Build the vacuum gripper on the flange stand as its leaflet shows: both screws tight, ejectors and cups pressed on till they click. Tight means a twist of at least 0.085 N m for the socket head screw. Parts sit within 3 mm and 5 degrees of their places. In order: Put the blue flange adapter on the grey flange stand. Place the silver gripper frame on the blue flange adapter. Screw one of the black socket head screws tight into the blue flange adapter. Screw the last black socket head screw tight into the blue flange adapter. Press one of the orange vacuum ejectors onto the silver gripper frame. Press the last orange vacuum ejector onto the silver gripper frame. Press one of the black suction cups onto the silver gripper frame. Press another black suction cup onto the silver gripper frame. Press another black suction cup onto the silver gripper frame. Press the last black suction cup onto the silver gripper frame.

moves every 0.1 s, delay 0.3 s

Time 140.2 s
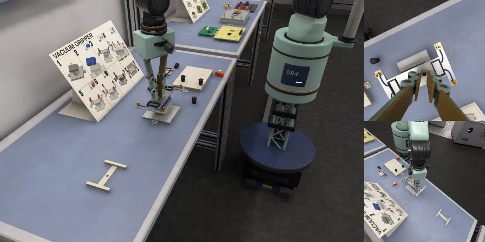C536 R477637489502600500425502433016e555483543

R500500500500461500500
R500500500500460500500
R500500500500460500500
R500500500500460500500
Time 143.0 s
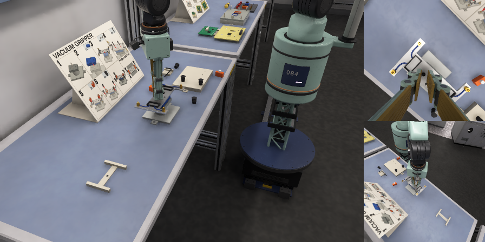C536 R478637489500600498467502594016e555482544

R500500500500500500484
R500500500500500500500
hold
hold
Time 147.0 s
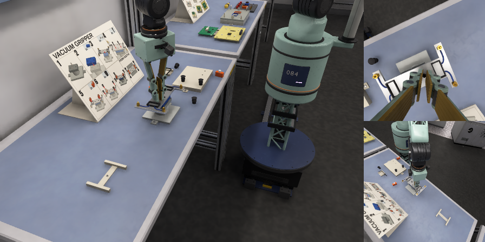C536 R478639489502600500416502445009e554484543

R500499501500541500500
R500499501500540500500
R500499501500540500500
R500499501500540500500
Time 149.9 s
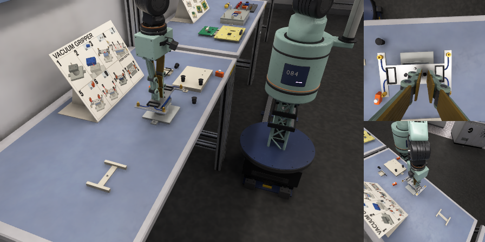C536 R477638489502600501457502410016e554483543

R500500500500461500500
R500500500500461500500
R500500500500460500500
R500500500500460500500
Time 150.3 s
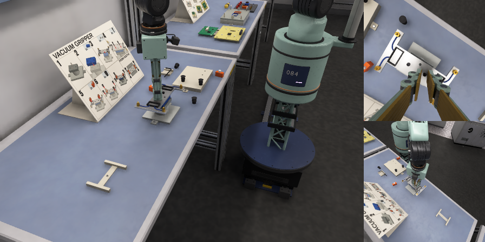C536 R477638489501600502516501401016e555483543

R500500500500460500500
R500500500500461500500
R501500501499461500500
R500500501499461500500
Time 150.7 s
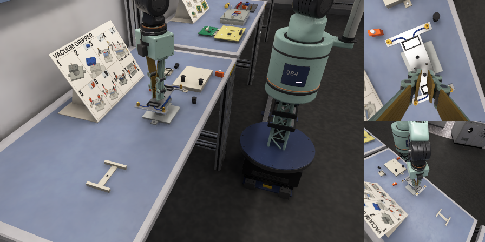C536 R477637489500600502570501429016e555483543

R500500500500461500500
R500500499500460500500
R500500500500460500500
R499499501500461501500
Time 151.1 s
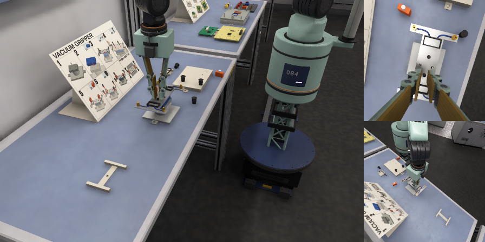C536 R477638489499600501598501482016e555483544

R500500500500461500500
R500500500500460500500
R499500500500460500500
R500500500500461500500
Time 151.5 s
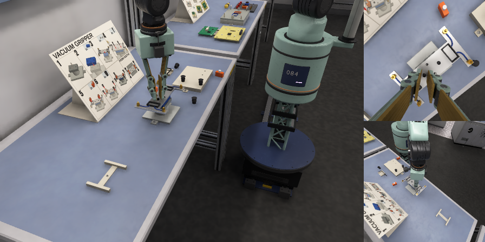C536 R477637489498600500591501542016e555483543

R500500499500461500500
R500501499500461500500
R501500500499461500500
R500500501499460500500
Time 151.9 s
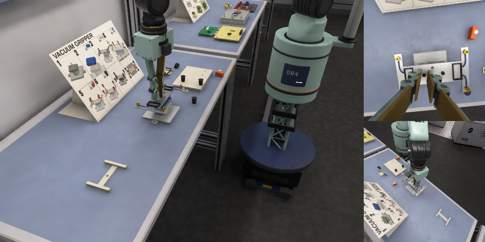C536 R477637489499600499549501587016e555483543

R500500501500460500500
R500501500500468500500
R500504499500485500500
R500505500
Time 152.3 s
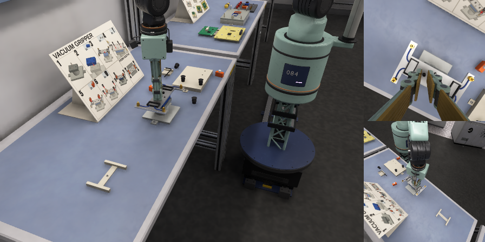C536 R477638489500600498490502599016e555483543

R500504500500500500500
R500501500500500500484
hold
hold
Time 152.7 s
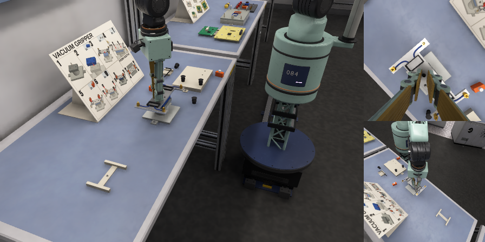C536 R477639489500600498462502592016e554484543

hold
hold
hold
R500500501500508500500
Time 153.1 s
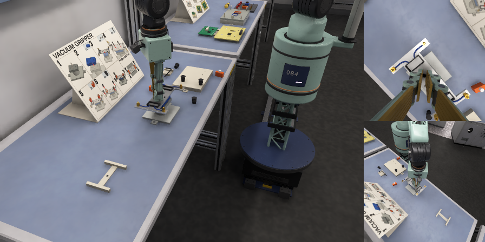C536 R478639488500600498462502592008e554484543

R500500501500524500500
R500500501500536500500
R500499501500540500500
R500499501501540500500
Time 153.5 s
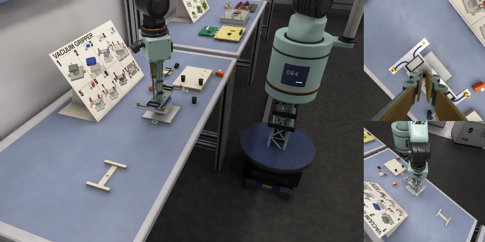C536 R478639488500600498466502594008e554484543

R500499501501540500500
R500499501500540500500
R500499501500540500500
R499499501500541499500
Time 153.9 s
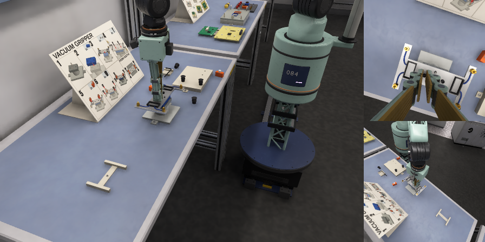C536 R477639488499600498523502597008e554483543

R499499501501541499500
R499499501500540500500
R500499500500540501500
R499499500500540500500
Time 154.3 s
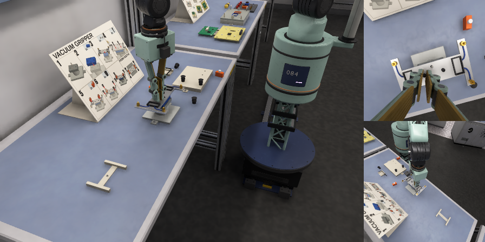C536 R477639489499600499576502565008e554484543

R499499500501540499500
R499499501501540500500
R500499500500540501500
R499499500500540501500
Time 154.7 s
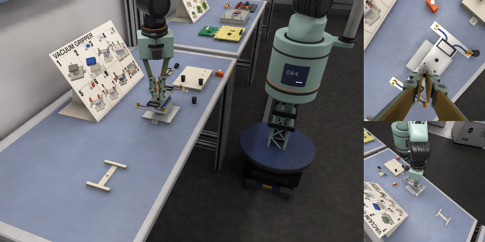C536 R477639489498600500600502509008e554483543

R499499500500540499500
R499500500500540499500
R499500500500541500500
R499500500500541501500
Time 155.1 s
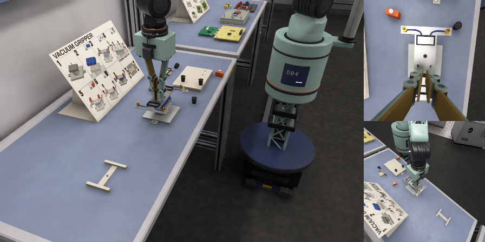C536 R477639489498600501587502450008e555483543

R499501501500540500500
R500500501500540500500
R500500501500540500500
R500500501501540500500
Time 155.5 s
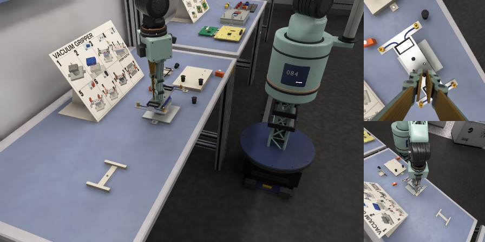C536 R477639489500600502541501409009e554484543

R500500501500540500500
R500500501500540500500
R501501501500540500500
R501501500500541500500
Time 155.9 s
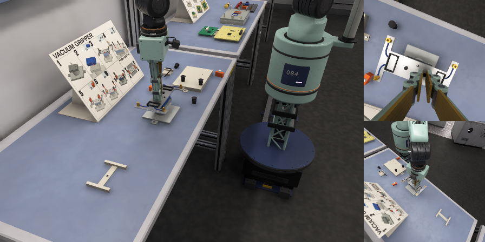C536 R477639489501600501481502402008e554484543

R500501500500541500500
R500500500500540499500
R500500500500539499500
R500500500500539500500
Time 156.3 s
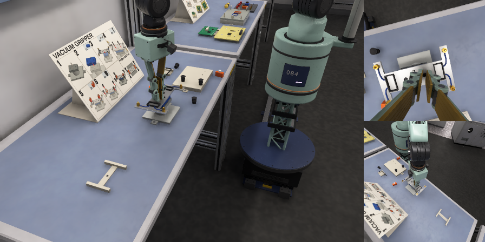C536 R477639489501600500428501431009e554483543

R500500500500540500500
R500500500500541500500
R500500500500541500500
R499500500500540500500
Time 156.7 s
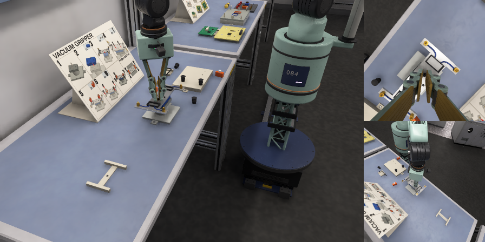C536 R478639489502600499401502485008e554483543

R499500500500539500500
R499500500500528500500
hold
R499500500500502500500
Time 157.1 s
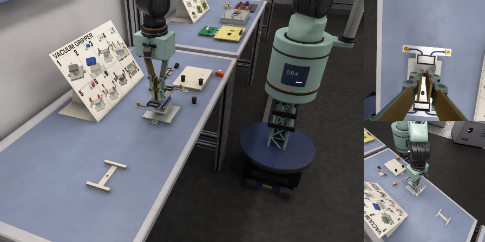C536 R478639489501600498411502546008e554483543

hold
R499500500500500500515
R499500500500500501509
hold
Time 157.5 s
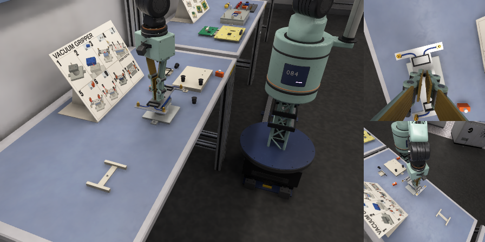C536 R478639489501600498425502566008e554483543

hold
hold
hold
hold
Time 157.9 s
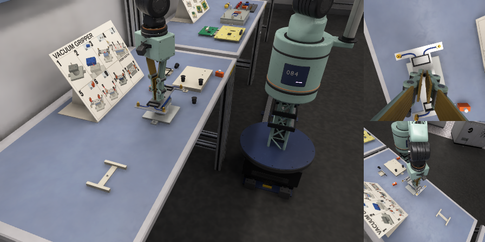C536 R478639489501600498426502567008e554483543

hold
hold
R500492500
R500480500
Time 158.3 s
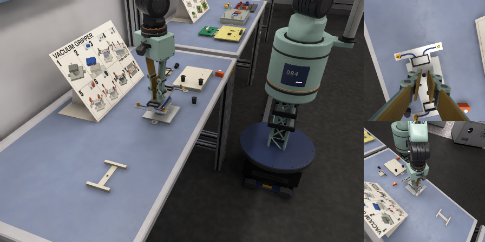C536 R477639489501600498426502567017e554483543

R500472500
R500472500
R499483501
R499493501
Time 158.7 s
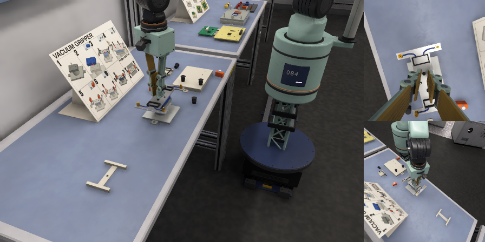C536 R477633489500600498425502567017e556481544

R500500500
hold
hold
hold
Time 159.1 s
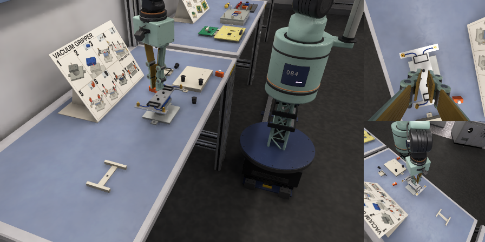C536 R477627489500600498425502567017e558478546

hold
R500501500
hold
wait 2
B498500500
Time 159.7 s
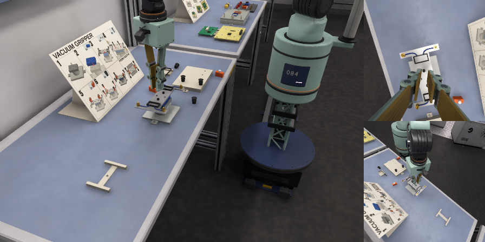C536 R477627489501600498425502567017e558478546

B490500500
B476500500
R500499501500500500500 B462499499
B452499499
B448500499
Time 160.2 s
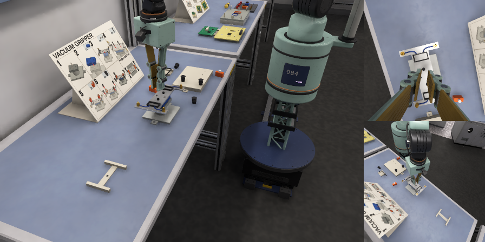C536 R478627491501600498425502567017e558478547

B449499500
B455499500
B464500499
B477500499
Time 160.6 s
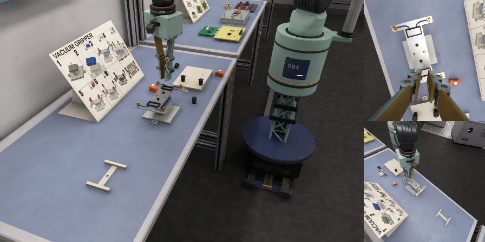C536 R486627512501600498426502567017e565478565

hold
hold
hold
hold
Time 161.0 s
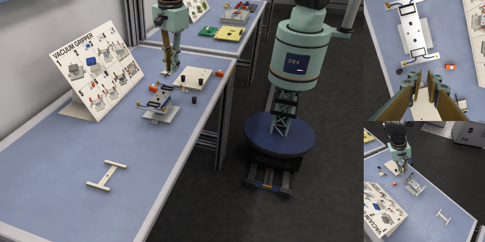C536 R490627525500600497426502567017e571478581

hold
hold
R490500507500498500538
R478502515500496500500
R466512523500495500500
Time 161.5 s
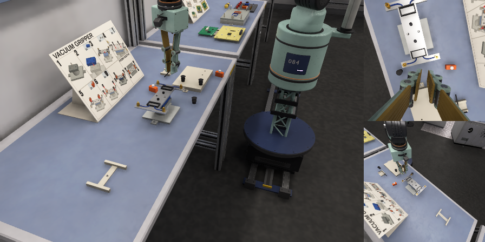C536 R490627524501600498426502567017e571478581

R460525526500494500500
R462538525500493500500
R470544520500493501500
R483538512500495502500
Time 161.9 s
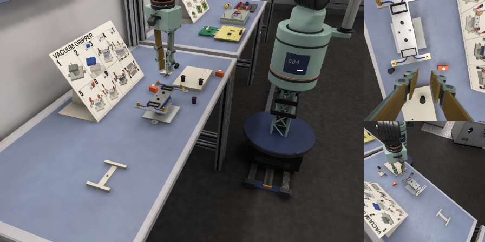C536 R481629530501600498422502563041e565482584

R493528507500497502500
R499513502
R501504500
R501500500
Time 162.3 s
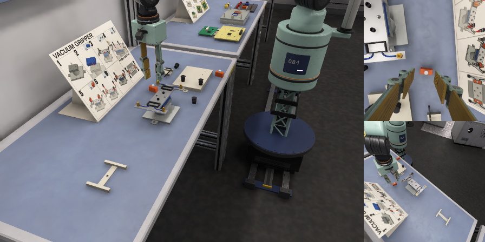C536 R468646539503600499417503555055e552495586

hold
hold
hold
hold
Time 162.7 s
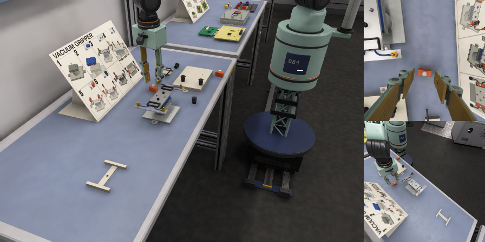C536 R468649540501600499416502554055e552496586

R500499499
hold
hold
hold
R500508500
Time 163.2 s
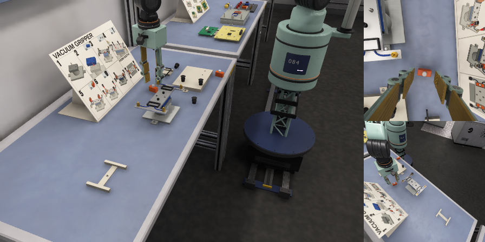C536 R468649540501600499416502554055e552496586

R500515500
R500518501
R500515501
R500509500
R500504499
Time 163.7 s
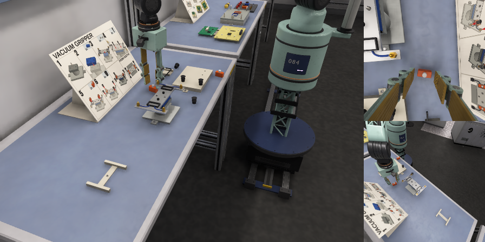C536 R468653540501600499416502554055e551498585

hold
R501500500500501500460
R501500500500501500460
R500500500500500500460
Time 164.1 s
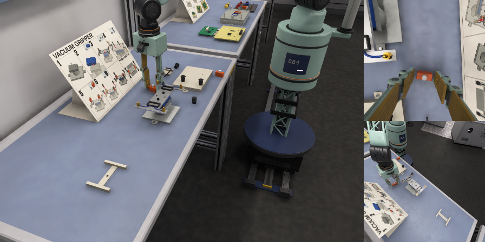C536 R468657540501600499416502554055e549500584

R500500500500500500460
R500501500500500500460
hold
R500499500
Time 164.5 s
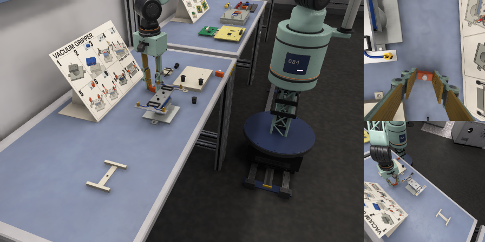C536 R468657540501600499416502555040e550500584

R500493500
R499485500
R499481499
R499483499
